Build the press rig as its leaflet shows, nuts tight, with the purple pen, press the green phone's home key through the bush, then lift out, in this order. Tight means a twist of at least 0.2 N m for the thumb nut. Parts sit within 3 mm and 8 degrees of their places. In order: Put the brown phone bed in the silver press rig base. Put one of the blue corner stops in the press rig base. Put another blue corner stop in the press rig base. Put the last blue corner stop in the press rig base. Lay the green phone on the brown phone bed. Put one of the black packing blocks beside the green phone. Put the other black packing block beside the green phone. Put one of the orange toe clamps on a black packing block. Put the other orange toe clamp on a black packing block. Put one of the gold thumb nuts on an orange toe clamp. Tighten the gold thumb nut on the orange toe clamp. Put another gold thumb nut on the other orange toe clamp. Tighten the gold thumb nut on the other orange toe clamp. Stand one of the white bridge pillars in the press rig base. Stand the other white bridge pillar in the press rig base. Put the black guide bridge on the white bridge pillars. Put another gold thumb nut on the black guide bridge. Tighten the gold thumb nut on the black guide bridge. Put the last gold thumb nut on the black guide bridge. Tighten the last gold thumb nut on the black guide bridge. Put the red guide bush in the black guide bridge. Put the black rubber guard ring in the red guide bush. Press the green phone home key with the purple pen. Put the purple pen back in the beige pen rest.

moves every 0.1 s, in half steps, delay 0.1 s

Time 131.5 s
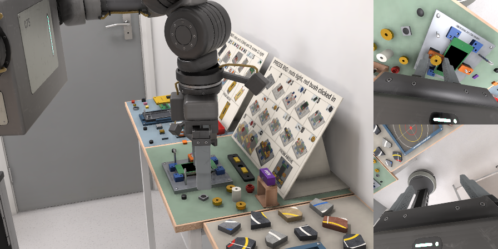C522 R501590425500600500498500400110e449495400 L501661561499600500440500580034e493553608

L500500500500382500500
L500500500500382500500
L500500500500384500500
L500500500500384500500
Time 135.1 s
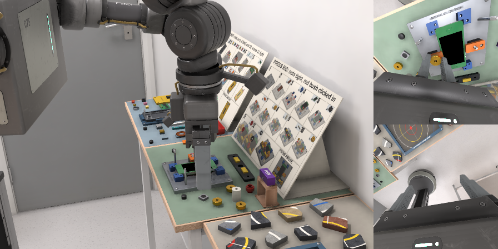C522 R501590425500600500498500400110e449495400 L501661561500600500536500593024e490568615

L499500498500616500500
L499500498500618500500
L499500498500618500500e506478491
L499500498500618500500
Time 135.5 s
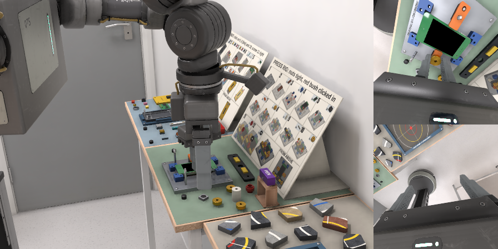C522 R501590425500600500498500400110e449495400 L501661561500600500593500538024e491564614

L499500498500616500500e506474488
L499500498500618500500
L499500498498618501500
L499502498498620501500e505478487
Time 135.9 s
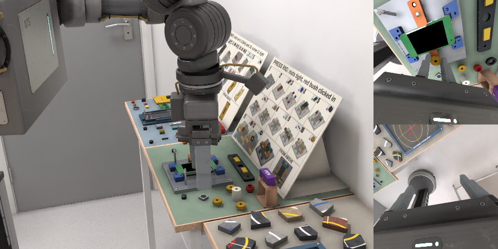C522 R501590425500600500498500400110e449495400 L501661561500600500591500458024e492559611

L499502498500618500500
L499502498499616498500
L499502498500616500500e500492497
L499502498500616500500
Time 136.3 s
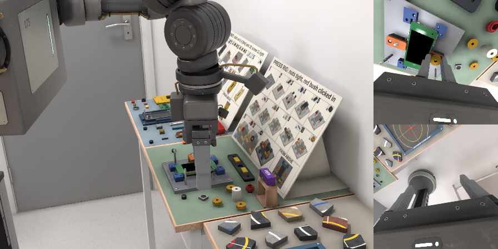C522 R501590425500600500498500400110e449495400 L501661561500600500531500405024e493555609

L497502500498616501500e500502500
L497500500498616501500
L497500500498618501500e500500500
L497500500498618501500e500504503
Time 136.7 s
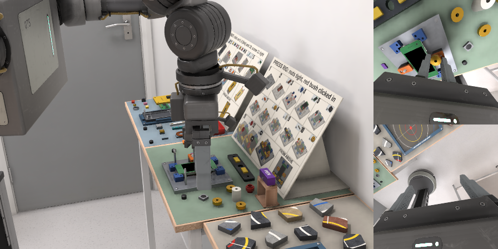C522 R501590425500600500498500400110e449495400 L501661561500600500443500418024e494553608

Re500494503 L497502500498618501500
L497502500498618501500e497506507
L498502501498618501500
L498502501498616501500e500506503
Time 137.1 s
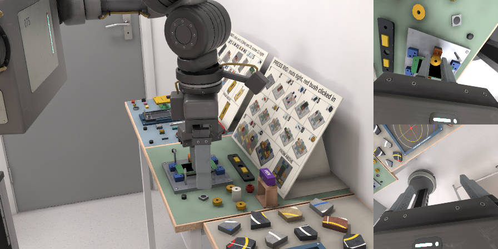C522 R501590425500600500498500400110e449494400 L501661561500600500401500486024e493554608

L498502501500616500500e500504503
L498502501500618500500
L500502503500618500500e500504500
L501502502500620500500
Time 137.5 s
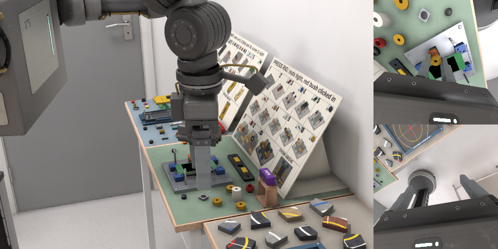C522 R501590425500600500498500400110e448495401 L501661561500600500422500563024e493553608

L501502502500610500500
L501502502500574500500
hold
hold
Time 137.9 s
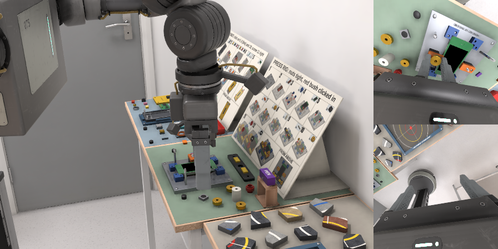C522 R501590425500600500498500400110e448495401 L501661561500600500464500593024e494552607

hold
hold
L501502502500500500514
L501502502500500500509
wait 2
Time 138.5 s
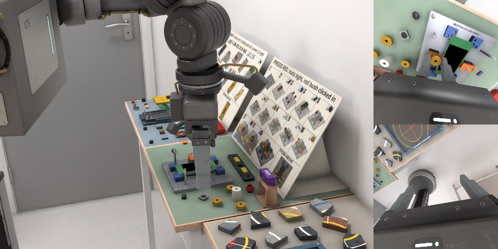C522 R501590425500600500498500400110e448495401 L501661561500600500465500594030e494552607

L500500500500474500500
L499500498500430500500
L499500498500396500500
L500498500500384500500
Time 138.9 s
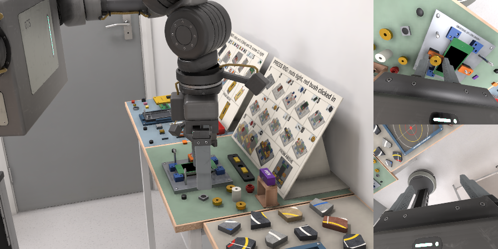C522 R501590425500600500498500400110e448495401 L501662561499600500447500585033e494553608

L498498501500382500500
L500498500500384500500
L499500498500382500500
L500500500500382500500
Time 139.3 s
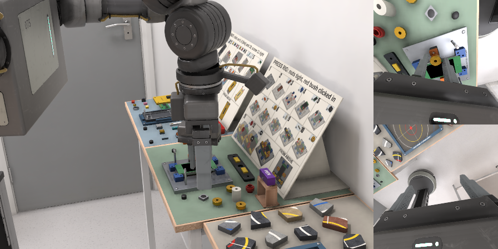C522 R501590425500600500498500400110e448495401 L501662561499600500402499519033e492558611

L500502500500382500500e496518508
L500500500500384500500
L500500500500382500500
L500500500501382502500
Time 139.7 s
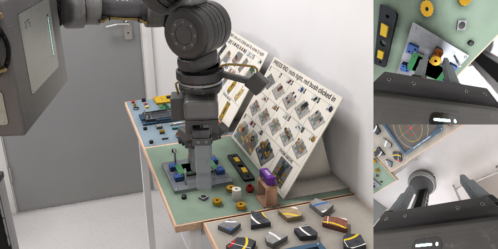C522 R501590425500600500498500400110e449495401 L501662561500600499426499433033e491564614

L502500499501382502500
L500500500500382500500
L500500500502384499500e498504501
L500500500500382500500e500498497
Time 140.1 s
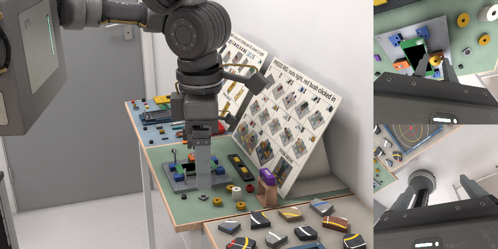C522 R501590425500600500498500400110e449494401 L501662561500600499499499400033e490568615

L499500498501384502500
L499500498501384502500e502496496
L500500500500382500500
L501500502500382500500e502494499
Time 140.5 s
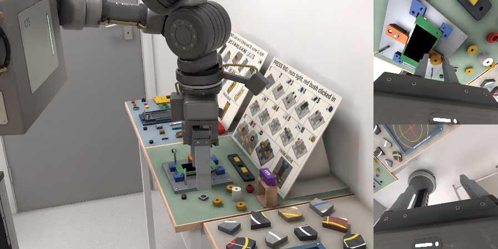C522 R501590425500600500498500400110e449494400 L501662561499600500565500424033e490568615

L498500501501382502500e502494499
L498498501501382502500
L497500500500384500500e498504501
L500502500500382500500e500498500
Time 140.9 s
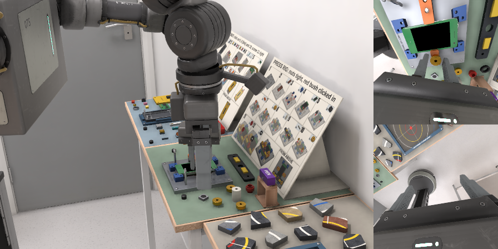C522 R501590425500600500498500400110e449494401 L501662561499600500600501506033e490568615

L502500499500382500500
L500500500501382502500e502496499
L498498501501382502500
L500498500500384500500e498506501
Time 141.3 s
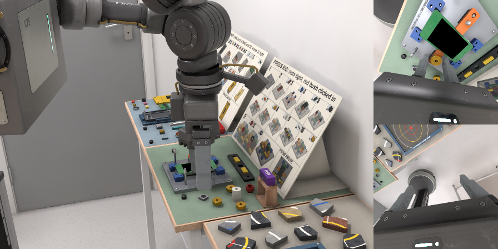C522 R501590425500600500498500400110e449494400 L501662561500600500570501571033e490567615

L500500500500406500500
L500500500500452500500
hold
hold
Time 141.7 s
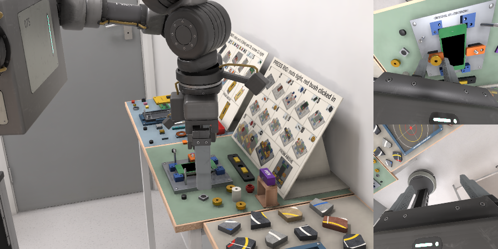C522 R501590425500600500498500400110e449494400 L501662561500600500516500599033e490569615

L500500500500500500466
hold
hold
hold
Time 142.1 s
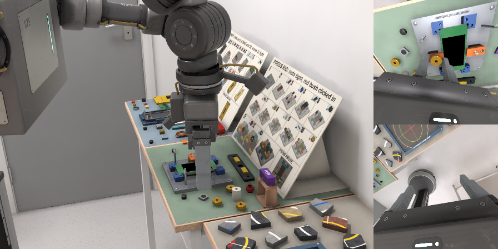C522 R501590425500600500498500400110e449494400 L501662561500600500516500599026e490569615

hold
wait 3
L499500498500546500500
L499500498500592500500e505482494
L499500498500616500500
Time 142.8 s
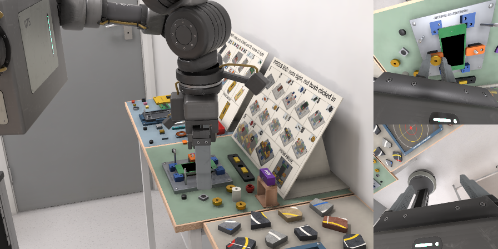C522 R501590425500600500498500400110e449494400 L501662561500600500525500597024e490568615

L497500500500618500500
L497500500500618500500e505478494
L497500500500618500500
L497500500500620500500e506476491
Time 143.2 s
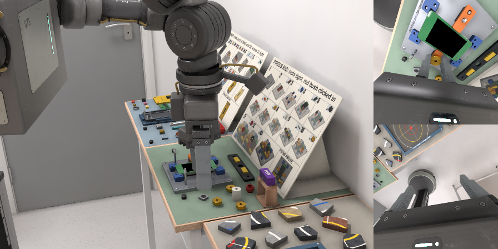C522 R501590425500600500498500400110e449494400 L501662561500600500593500538024e491563613

L497500500500616500500
L497500500498618501500e506474488
L497500500498618501500
L497500500500618500500
